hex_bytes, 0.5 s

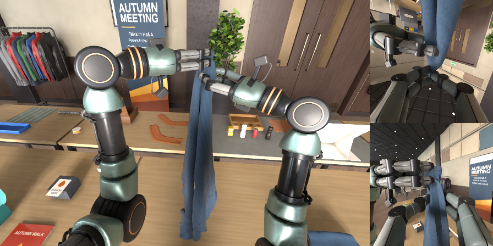R 50 127 434, -81 -17 57, 58 0 82, 2, tips 0 -8 143, 12 12 145, -12 11 145. L 45 79 432, 86 0 50, -50 0 86, 0, tips 0 8 144, 12 -7 145, -12 -5 145. Base. Head 6 32. Camera 1700, 0 53 85, 100 0 0

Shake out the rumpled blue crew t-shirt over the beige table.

800800800800800800FFF800800800800800800800800800800800800800800800FD28009518BC8006ED88C8006E487F800800800800800
